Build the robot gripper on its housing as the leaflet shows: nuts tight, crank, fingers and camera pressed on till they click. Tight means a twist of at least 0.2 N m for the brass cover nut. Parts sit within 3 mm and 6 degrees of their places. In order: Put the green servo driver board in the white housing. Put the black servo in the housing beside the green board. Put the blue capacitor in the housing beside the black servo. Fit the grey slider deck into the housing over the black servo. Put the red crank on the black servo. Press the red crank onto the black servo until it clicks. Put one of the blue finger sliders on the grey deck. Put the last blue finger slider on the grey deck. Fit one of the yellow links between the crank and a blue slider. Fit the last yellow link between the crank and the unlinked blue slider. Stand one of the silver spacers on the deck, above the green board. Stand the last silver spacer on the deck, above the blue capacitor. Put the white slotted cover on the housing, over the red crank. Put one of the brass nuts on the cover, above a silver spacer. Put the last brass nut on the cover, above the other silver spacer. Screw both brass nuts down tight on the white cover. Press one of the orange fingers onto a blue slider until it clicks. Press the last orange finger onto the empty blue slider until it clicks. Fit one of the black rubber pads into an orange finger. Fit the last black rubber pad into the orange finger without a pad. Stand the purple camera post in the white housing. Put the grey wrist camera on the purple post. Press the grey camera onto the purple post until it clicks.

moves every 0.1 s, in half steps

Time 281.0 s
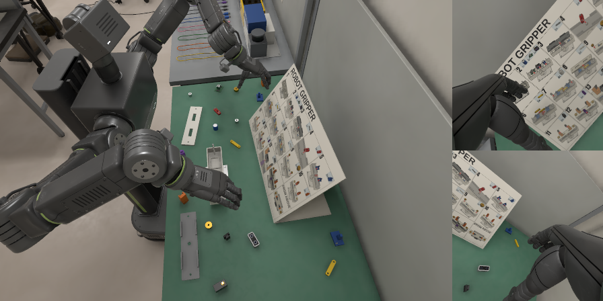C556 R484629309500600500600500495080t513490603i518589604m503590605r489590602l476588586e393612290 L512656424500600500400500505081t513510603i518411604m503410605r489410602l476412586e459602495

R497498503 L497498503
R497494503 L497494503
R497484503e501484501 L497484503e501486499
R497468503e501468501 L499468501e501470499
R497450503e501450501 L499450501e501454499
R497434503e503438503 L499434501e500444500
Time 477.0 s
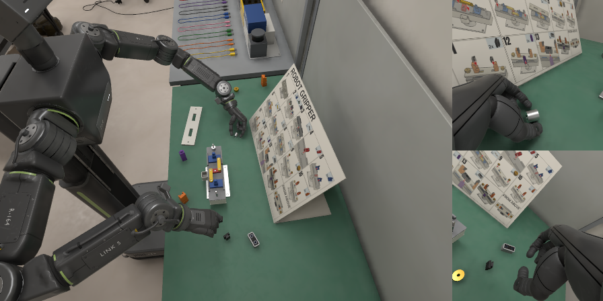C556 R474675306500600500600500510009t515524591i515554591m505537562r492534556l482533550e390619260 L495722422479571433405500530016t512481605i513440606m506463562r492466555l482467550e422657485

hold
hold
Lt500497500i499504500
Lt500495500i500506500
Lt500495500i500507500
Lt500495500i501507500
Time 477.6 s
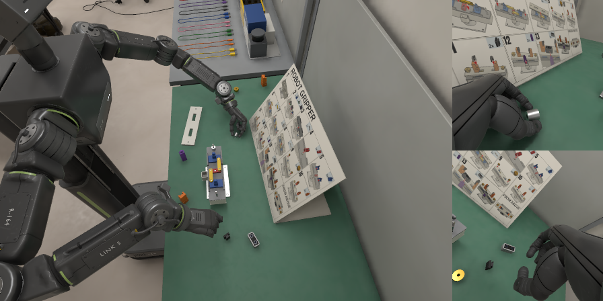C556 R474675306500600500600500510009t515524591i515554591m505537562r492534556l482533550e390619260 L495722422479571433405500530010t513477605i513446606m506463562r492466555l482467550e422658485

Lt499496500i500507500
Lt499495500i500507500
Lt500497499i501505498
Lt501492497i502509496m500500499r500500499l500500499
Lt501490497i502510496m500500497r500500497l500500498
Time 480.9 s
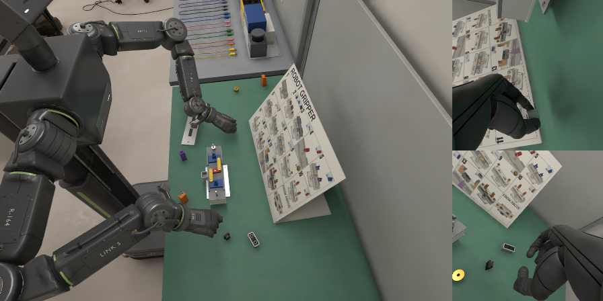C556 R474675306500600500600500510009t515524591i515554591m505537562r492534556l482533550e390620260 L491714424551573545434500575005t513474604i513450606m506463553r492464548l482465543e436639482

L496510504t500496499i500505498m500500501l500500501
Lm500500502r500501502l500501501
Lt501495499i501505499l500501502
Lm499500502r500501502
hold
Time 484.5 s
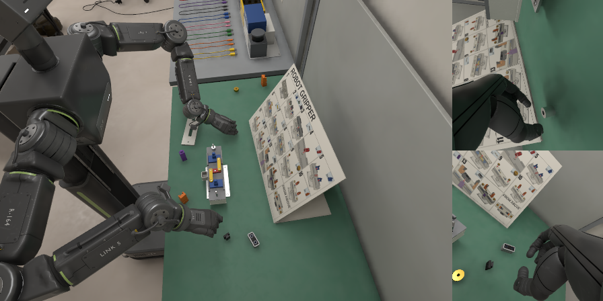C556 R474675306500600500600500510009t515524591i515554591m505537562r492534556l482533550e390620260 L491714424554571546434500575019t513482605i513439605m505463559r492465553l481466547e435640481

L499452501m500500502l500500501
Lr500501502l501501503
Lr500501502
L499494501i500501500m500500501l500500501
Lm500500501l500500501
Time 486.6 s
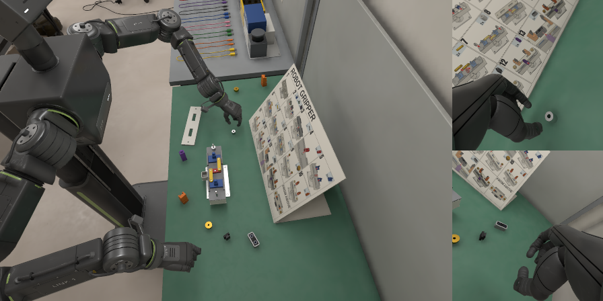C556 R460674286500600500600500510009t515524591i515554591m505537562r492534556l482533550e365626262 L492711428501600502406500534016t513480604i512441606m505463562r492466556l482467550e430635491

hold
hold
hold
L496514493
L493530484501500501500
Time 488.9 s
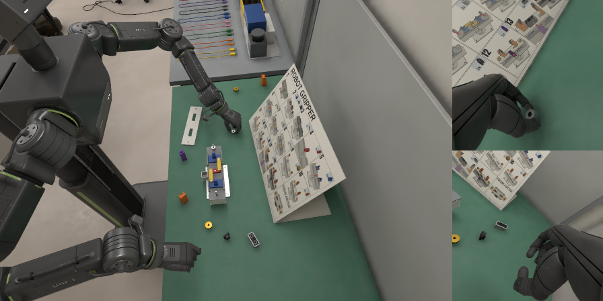C556 R460674285500600500600500510009t515524591i515554591m505537562r492534556l482533550e365626262 L491721425500600500405499532006t513474605i513448605m505463562r492466556l482467550e430642487

Lt501492497i502509497m500500497r500500497l501500498
Li501508497
Lt501491497i501509497m500500497r500500497l501500498
Li501508498m500500497l501500498
Lr500500498
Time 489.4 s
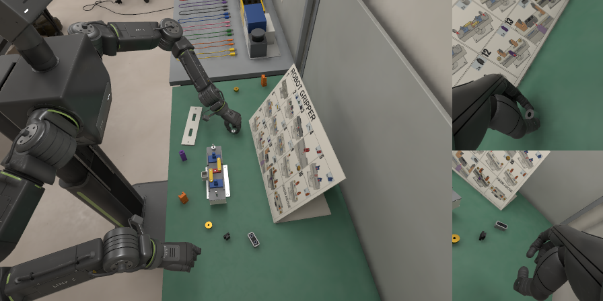C556 R460674286500600500600500510009t515524591i515554591m505537562r492534556l482533550e365626262 L491721425500600500405499532004t513473604i513449605m505463559r492466552l483467548e430642487

Lt501494499i501505499m500500497r500500498l500500498
Lt500496500i500504499
Lm500500499r500499499l500499499
Lt500495499l500499500
L499496501m500500501
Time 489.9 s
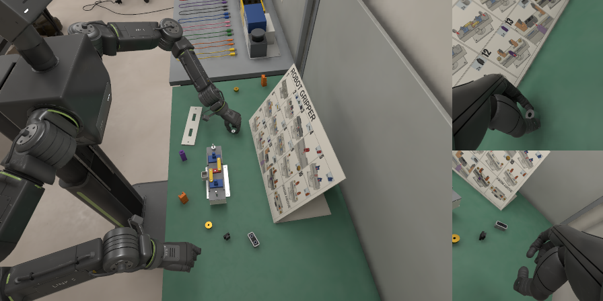C556 R460674285500600500600500510009t515524591i515554591m505537562r492534556l482533550e365626262 L491721425500600500405499532005t513474605i513449605m505463556r492466550l482466545e430642487

L499478499
L496454493500502500500e507472507
L493424473499504499500e511456508
L488402452500508500500
L484392425500512500500
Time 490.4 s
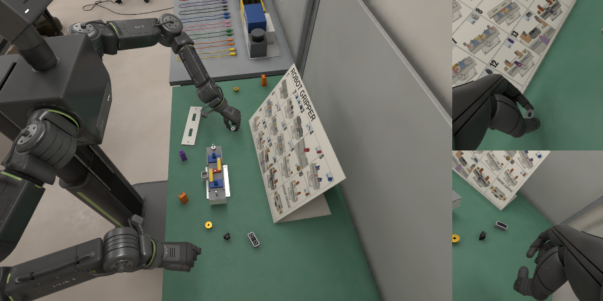C556 R460674286500600500600500510009t515524591i515554591m505537562r492534556l482533550e365626262 L491712422500600500406500534005t513473605i513449605m505463557r492466550l482466545e432637488

L480392401500516500500
L475402383500518500500t501494498i501506498
L474412370500520500500t501493498i501507498m500500499r500499499l500500499e552464433
L473424363500522500500t501492498i501508498m500500498l500499499e555468419
L472432357500524500500t501491497i501509497r500499498l500499499e555470408
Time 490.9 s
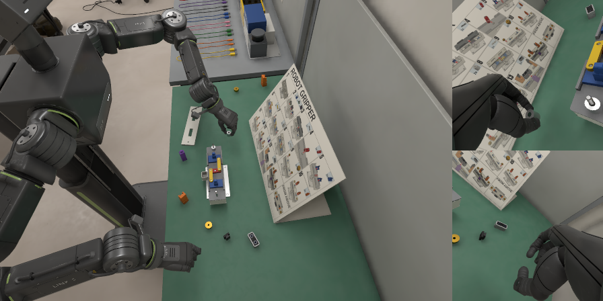C556 R460674285500600500600500510009t515524591i515554591m505537562r492534556l482533550e365626262 L487694401500600500410500544005t513473604i513449605m505463556r492465549l482466545e440629479

L471442353500524500500m500500498l500499499e550478401
L470448349499524501500t501493498i501507498e548482387
L468458347499522501500t501495499i501504499e540488382
L470464346499522499500t501496499m500500501r499500501l500501501e535490371
L468474345499520499500t501495499m500500502e526496366
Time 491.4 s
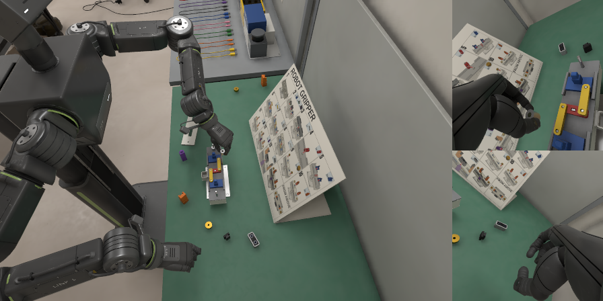C556 R460675285500600500600500510009t515524591i515554591m505537562r492534556l482533550e365626262 L483685375500600500417499556005t513473604i513449605m506463554r492465548l482465544e449626459

L468482345499518499500t501494498i501505498e516500367
L471494353t501493498i501506498e505516370
L474506370499508499500t501492498i501507498e494540381
L480518404t501492498i501508497m500500499r500500499l501499499e485558410
L484526436i501509497m500500498e481566439
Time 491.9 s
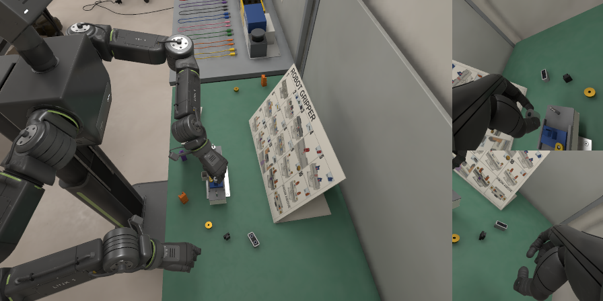C556 R460675285500600500600500510009t515524591i515554591m505537562r492534556l482533550e365626262 L477684345500600501423499564004t513473604i514449605m506463555r491465549l482466545e450629435

L491526466t501492498r500499498l500499498e483558466
L496522487m500499498e486546483
L497514497t501493498i501507498
Lt501495499i500504499m500500501r500500501l501501501
R499500501 Lt501496499m500501502r500501502l501501502
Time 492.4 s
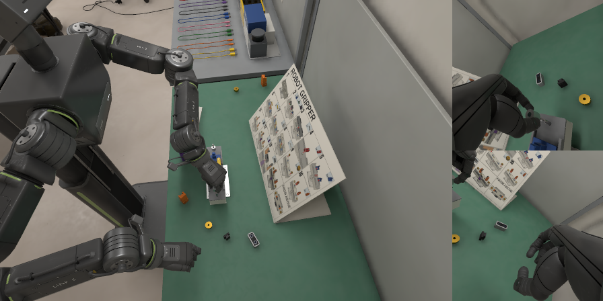C556 R460674286500600500600500510009t515524591i515554591m505537562r492534556l482533550e365626262 L477688341500600500423500564005t513473604i514449605m506462553r491464547l481465543e447637431

Lm500501503r500501502
Lr500501502l500500502
hold
hold
L500504503
L500508503
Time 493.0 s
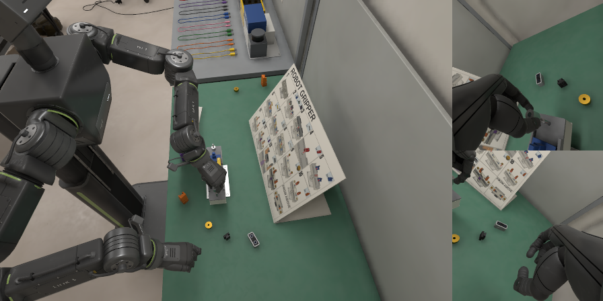C556 R461675285500600500600500510009t515524591i515554591m505537562r492534556l482533550e365625262 L477688341500600500423500564005t514473604i513449605m506463556r491465550l482466546e447638431

L500512503
L500510503e493520499
L499510501e492524500
L499510501e490528499
L499510501e492522500
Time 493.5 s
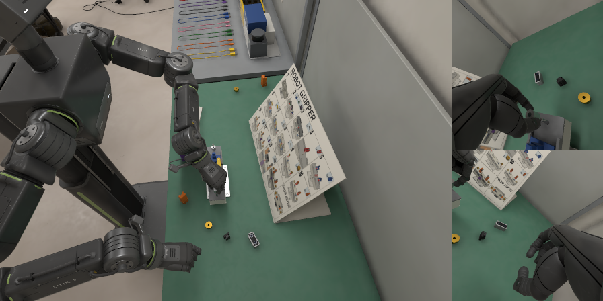C556 R461675285500600500600500510009t515524591i515554591m505537562r492534556l482533550e365626262 L477690341500600500423500564005t514473604i513449605m506463556r491465550l482466546e446641431

L499510501
hold
hold
L497500503
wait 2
L497508503
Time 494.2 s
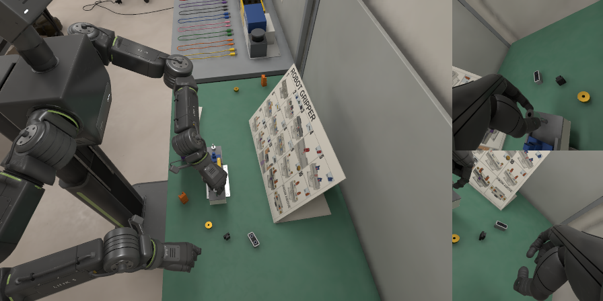C556 R461675285500600500600500510009t515524591i515554591m505537562r492534556l482533550e365626262 L477692341500600500423500564005t514473604i513449605m506463556r491465550l482466546e446643431

L499518501
L499526501t499496499m500500501l501501500
L499530501
L497530503
L497530503
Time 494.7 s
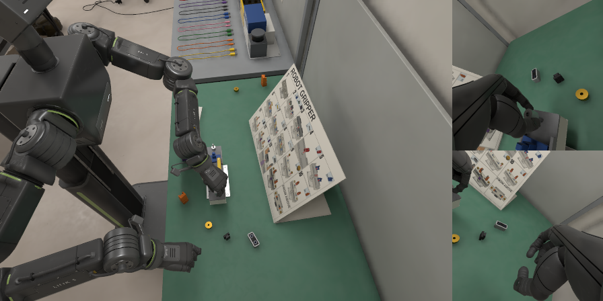C556 R461675285500600500600500510009t515524591i515554591m505537562r492534556l482533550e365626262 L477696341500600500423500564005t513473604i513449605m506463557r491465550l482467546e445645431

L497526503
L497520503
Lt500497499
hold
Lt500497499i500502499
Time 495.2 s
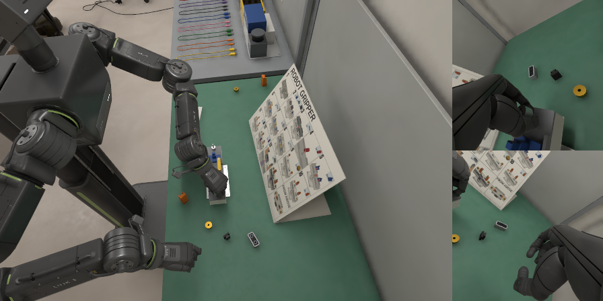C556 R461675285500600500600500510009t515524591i515554591m505537562r492534556l482533550e365626262 L477700341500600500423500564000t513470603i514452604m506463557r491465550l482467546e444647430

Lt500497499i500503499
L499498501m500500499r500500499l500499499
hold
hold
Lt500499500i500501500l500501500
Lt500501500i500499500m500500501r500500501
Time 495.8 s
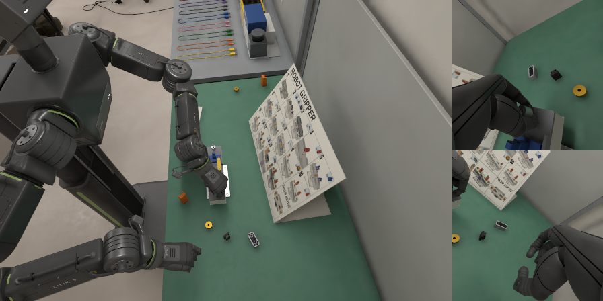C556 R461675285500600500600500510009t515524591i515554591m505537562r492534556l482533550e365626262 L477700341500600500423500564000t513470603i514452604m506463556r491465549l482466545e444647430

Lt500501500i500498500
Lt500502500i500497500l501500501
Lt500503500i500497500
Lt500504500i499496500
L497492503t500504500i499496500m500500501r500500501l500500501
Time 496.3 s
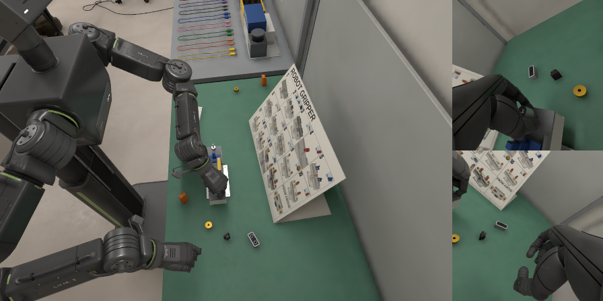C556 R461675285500600500600500510009t515524591i515554591m505537562r492534556l482533550e365626262 L477700341500600500423500564005t513474604i513448604m506463557r492465551l482467546e444647430

L497486503t500504501i499496501m500500502r500500502
L497474503i500497501l500500501
L499464501i500497501m500500502r500500502l500501502
L499454501t500501500
L499448501t500501500m499500502r500500502
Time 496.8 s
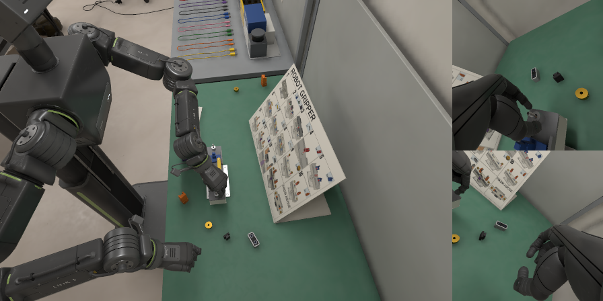C556 R461675285500600500600500510009t515524591i515554591m505537562r492534556l482533550e365626262 L477696341500600500423500564012t512478604i513443605m506463559r492465553l482468548e445645431

L497446503l501500501
L497446503m500500502e511470503
L503454508r500501501l500500501
L510468516
L510480516m500500501
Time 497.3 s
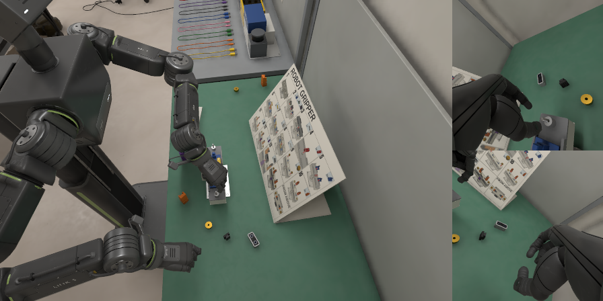C556 R461675285500600500600500510009t515524591i515554591m505537562r492534556l482533550e365626262 L478687342500600500423500564013t512479604i513443606m506463562r492466555l482468550e447640432

hold
hold
hold
hold
Li500499500
Lt500504501i500495501m500500504
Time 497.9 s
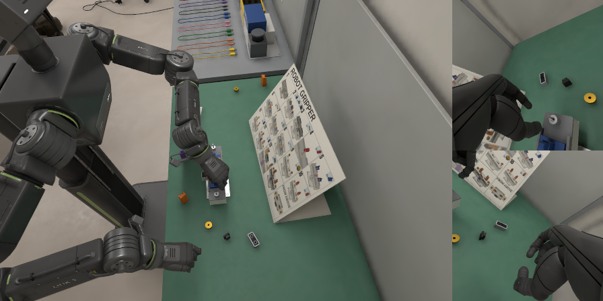C556 R461675285500600500600500510009t515524591i515554591m505537562r492534556l482533550e365626262 L479686343500600500423500564013t512479604i513442606m505463563r492466555l482468550e447640433

Lt500513502i501485502m499499517
Lt500524500i504477500m498477536
Lt500526498i504476498m500453537
Lt500519497i506483497
Lm502471505
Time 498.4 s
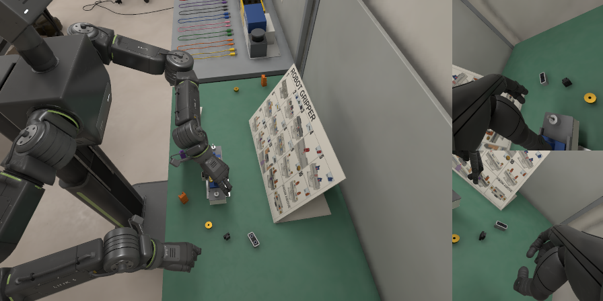C556 R461675285500600500600500510009t515524591i515554591m505537562r492534556l482533550e365626262 L479686343500600500423500564079t512508604i519412605m505421606r492466555l482468550e447640433

Lm501486499
hold
hold
Lm500499500 B497500500
B485500499
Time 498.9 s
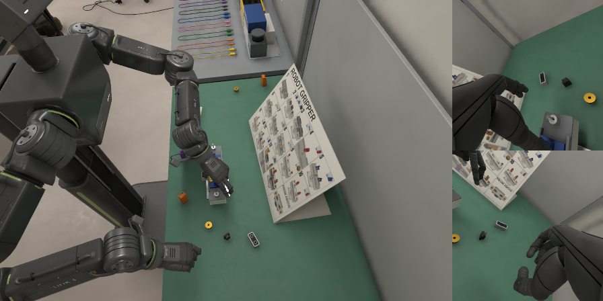C556 R461675285500600500600500510009t515524591i515554591m505537562r492534556l482533550e365626262 L479686343500600500423500564081t512510603i520410604m505411605r492466555l482468550e447640433

B469500498
B455500498
B448500497
B450499497
B461499498
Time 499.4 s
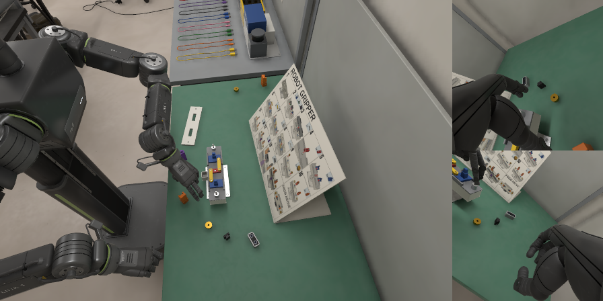C556 R434674282501600500600499509009t515524591i515554591m505537562r492534556l482533550e342626260 L453685340501600500424501565081t512510603i520410604m505410605r492466555l482468550e426640431

B478500499
hold
hold
hold
hold
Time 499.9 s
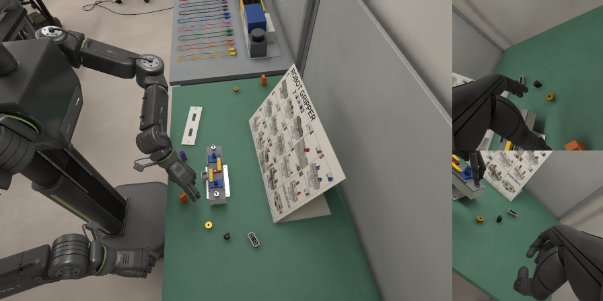C556 R434675282500600500600500509009t515524591i515554591m505537562r492534556l482533550e338626260 L453686340500600500424500565081t512510603i520410604m505410605r492466555l482468550e421640430

hold
hold
hold
hold
L497498525t500493501i500503501m500504500
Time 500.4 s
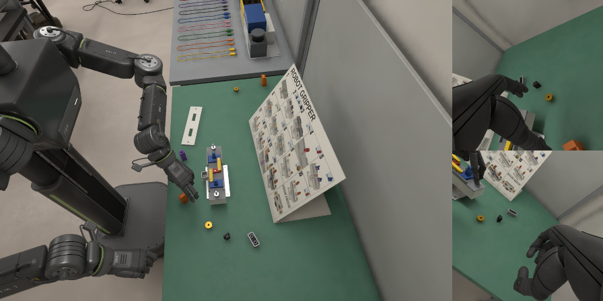C556 R433675282500600500600500509009t515524591i515554591m505537562r492534556l482533550e337626260 L452686340500600500424500565081t512510603i520411604m505411605r492466555l482468550e421640430

L493494552t500491501i500505501m500506500
L489492593500494500500i500505501
L488492626500488500500t500497500i500505500m500506500
L489496653500480500500t500497500i500501500m500502500e489500636
L488500668500476500500t500493501i500504501m500504501r500500499l501499499
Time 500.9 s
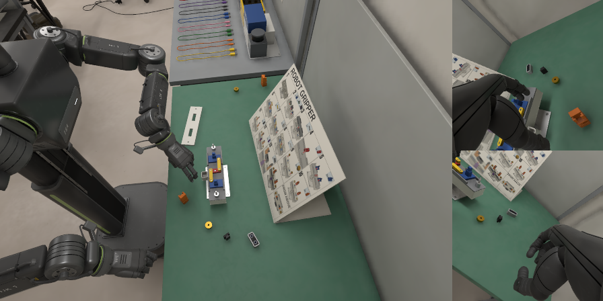C556 R433675282500600500600500509009t515524591i515554591m505537562r492534556l482533550e337626260 L450685358501600500420501560069t512500604i520417605m505418605r492466555l482468550e421641446

L487504675501470501500t500501500i500502500m500501500r500500501l501500500
L484508678501466501500m500501500l500500501
L482512680501464501500r500500501l500500501e441500642
L484516681501462501500e430496639
L484522681501460501500e420496632
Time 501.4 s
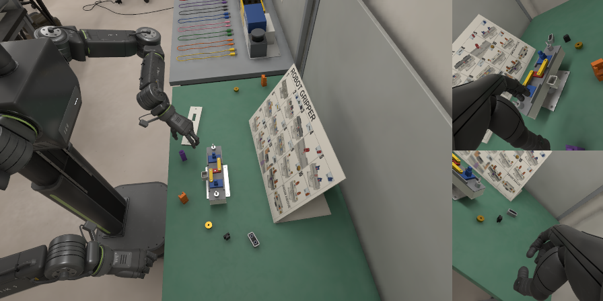C556 R433675282500600500600500509009t515524591i515554591m505537562r492534556l482533550e337626260 L448686391501600499409501541069t512501604i520420605m505420605r492466556l482467550e412641474

L485528680500460503500e410494625
L485538677500462503500e403490618
L485546674501464501500
L484560670501468501500
L485572660501472501500
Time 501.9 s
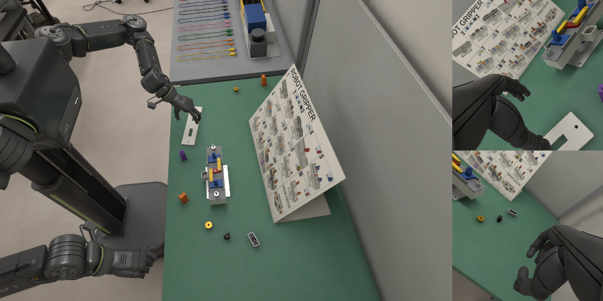C556 R433675282500600500600500509009t515524591i515554591m505537562r492534556l482533550e337626260 L446695424500600499402500519069t512502604i520420605m505420605r492466556l482467550e394640496

L488586637501478501500
L491594609501484501500
L492588574
L495572542
L494546520
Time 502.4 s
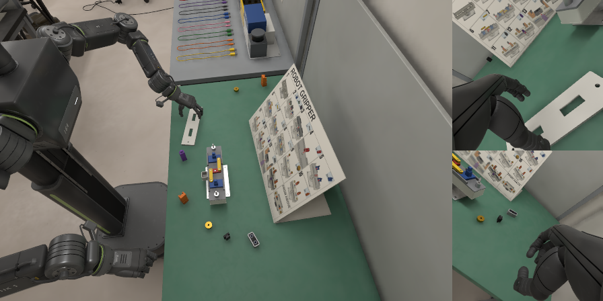C556 R433675282500600500600500509009t515524591i515554591m505537562r492534556l482533550e337626260 L445710441499600500401499510069t512502604i520420605m505420605r492466556l482467550e381642503

hold
hold
hold
hold
hold
L497514489500500497500
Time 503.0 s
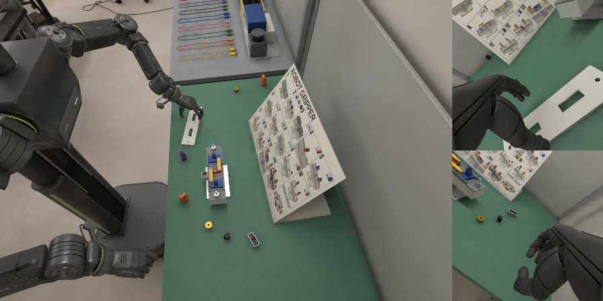C556 R433675282500600500600500509009t515524591i515554591m505537562r492534556l482533550e337626260 L445713441499600500401499510069t512502604i520420605m505420605r492466556l482467550e381643503

L494530480e513518484
L494544480
L496550487
L497544494
L497534497
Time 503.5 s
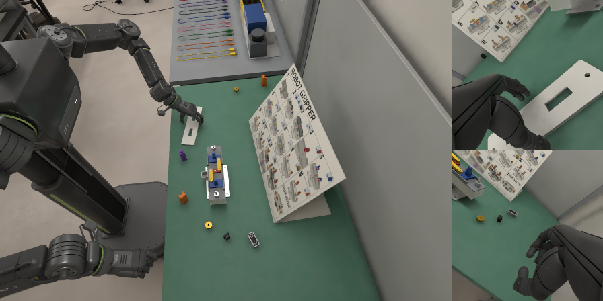C556 R433675282500600500600500509009t515524591i515554591m505537562r492534556l482533550e337626260 L444720438500600500401500510069t512502604i520420605m505420605r492466556l482467550e382647500

L497520500
hold
L499504501
hold
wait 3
Lt500494500i500505500m500505500
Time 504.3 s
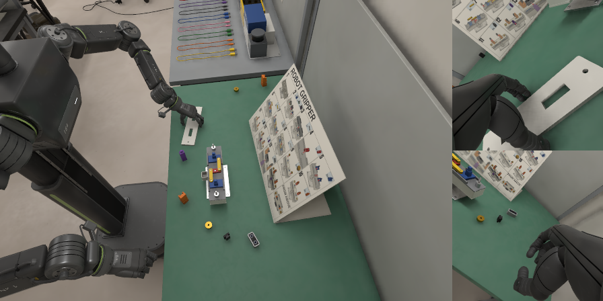C556 R433675282500600500600500509009t515524591i515554591m505537562r492534556l482533550e337626260 L444722439501600500401501510069t512501604i520420605m505420605r492466556l482467550e382648499

hold
Lt500495500i500505500m500505500
Lt500495500i500505500m500505500
Lt500495500i500505500m500505500
Lt500495500i500501500m500505500
Lt501500500i500499500m500505500
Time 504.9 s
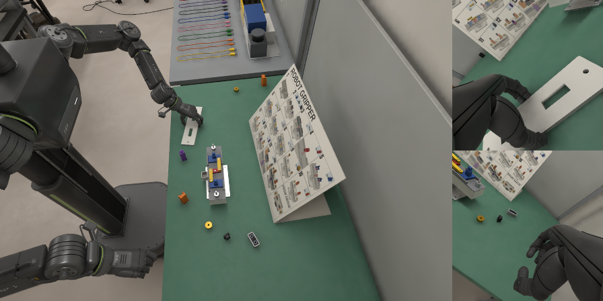C556 R433675282500600500600500509009t515524591i515554591m505537562r492534556l482533550e337626260 L444722438501600500401501510056t512495604i520427605m505426605r492466556l482467550e382648499

Lt500496500i500502500m500502500r500500499
Lt500491500i500505500m500503500r500500498l500500498
Lt500486500i499507500m500505500r500500497
Ll501500498
Lt501487499i499507500m500507499r500500498l501499498
Li500507500r500500498
Lr500500498l500500498
hold
Lr500500498l500500498
hold
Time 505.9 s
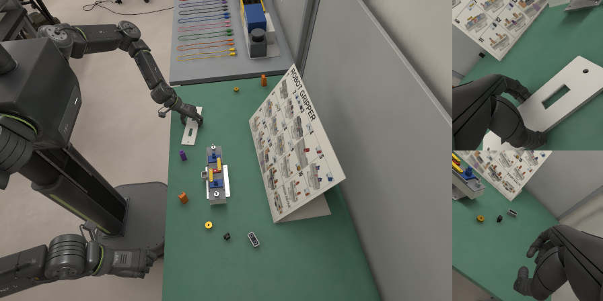C556 R433675282500600500600500509009t515524591i515554591m505537562r492534556l482533550e337626260 L444722439501600500401501510054t512494604i520427605m506427605r492467550l482467545e382648499

L499490499r500500498l500499498
L499474499
L504448490
L510422479500498500500r500499499l500499499
L515404459500496500500
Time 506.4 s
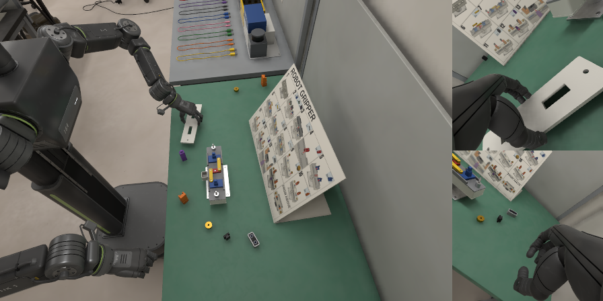C556 R433675282500600500600500509009t515524591i515554591m505537562r492534556l482533550e337626260 L445715437501600500400501509054t512494604i520427605m506427605r492466548l482465543e383646500

L524396442500494500500e552478479
L531400423500492500500e569484462
L538408411500492500500r500499499e582488446
L541416399500492500500e590492429
L543426394500490500500e599476418
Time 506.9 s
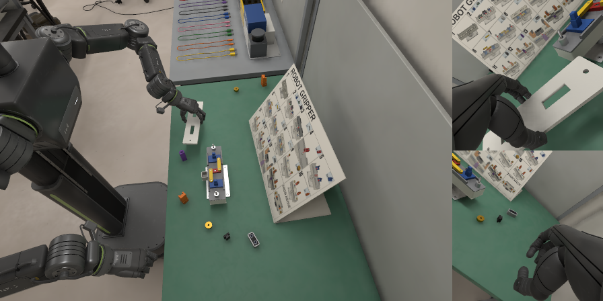C556 R433675282500600500600500509009t515524591i515554591m505537562r492534556l482533550e337626260 L452698421500600500400500504054t512494604i520427605m506427605r492465547l482465543e395644493

L545434389500490500500e607454406
L546440385500490500500e610430395
L548448384500490500500e604416386
L549452382500490500500e594408377
L550460381500490500500e581406367
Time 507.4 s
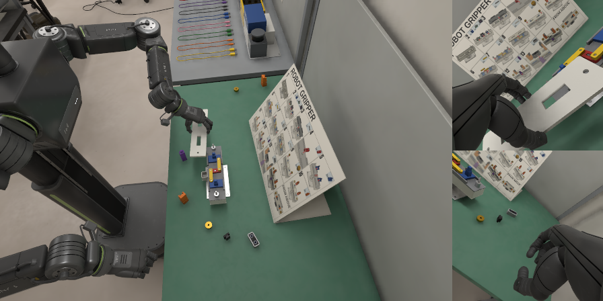C556 R433675282500600500600500509009t515524591i515554591m505537562r492534556l482533550e337626260 L461688399500600500400500498054t512494604i520427605m506427605r492465547l482465543e414632474

L549464380501490499500e567404361
L550472378500490497500e553412350
L550478378500492497500e536440353
L550488384500494497500
L546500391499496499500e509520374
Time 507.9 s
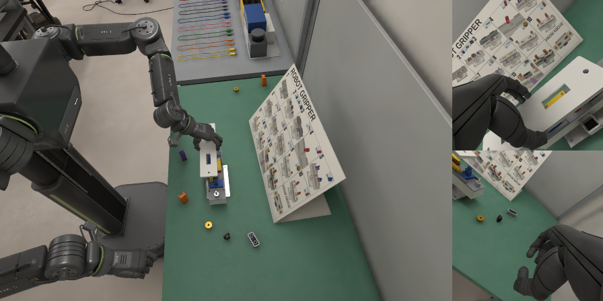C556 R433675282500600500600500509009t515524591i515554591m505537562r492534556l482533550e337626260 L471684376500600501400500492054t513494604i520427605m506427605r492465547l482465543e425618447

L536512412e500546404
R497498503 L524522439e495554434
L511526466e494548460
L504524484e493544482
L501518496
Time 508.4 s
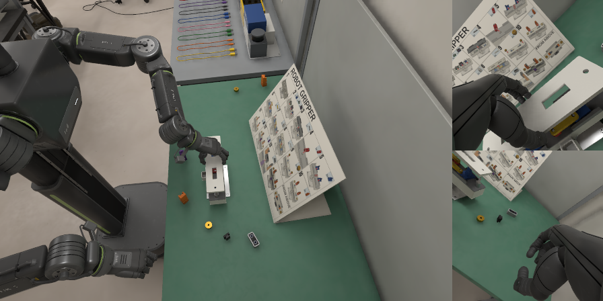C556 R433675282500600500600500509009t515524591i515554591m505537562r492534556l482533550e337626260 L475688366500600500400500491054t513494604i520427605m506427605r492465547l482465543e424626434

L499510501
hold
hold
hold
hold
L496502501499498499500
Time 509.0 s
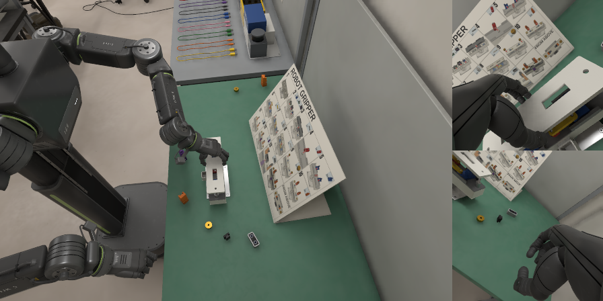C556 R433675282500600500600500509009t515524591i515554591m505537562r492534556l482533550e337626260 L475689366500600500400500491054t513494604i520427605m506427605r492465547l482465543e424628434

L494504500e499516493
L494508500500498497500e496524496
L494508500e496526496
L497506500
hold
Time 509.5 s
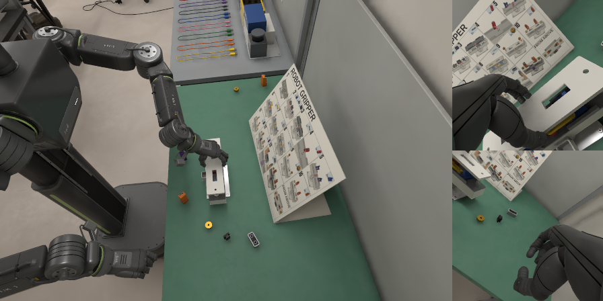C556 R433675282500600500600500509009t515524591i515554591m505537562r492534556l482533550e337626260 L475690366501600500400501490054t513494604i520427605m506427605r492465547l482465543e423632434

hold
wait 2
L497500503
L497504503499500501500
L497510503
L497514503
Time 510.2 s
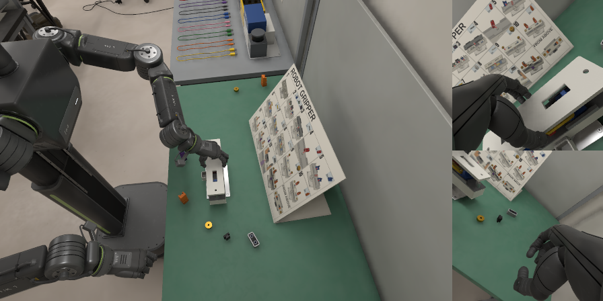C556 R433675282500600500600500509009t515524591i515554591m505537562r492534556l482533550e337626260 L475692366501600499400501490054t513494604i520427605m506427605r492465547l482465543e423633434

L497514503
L499512501
hold
hold
hold
L497498503
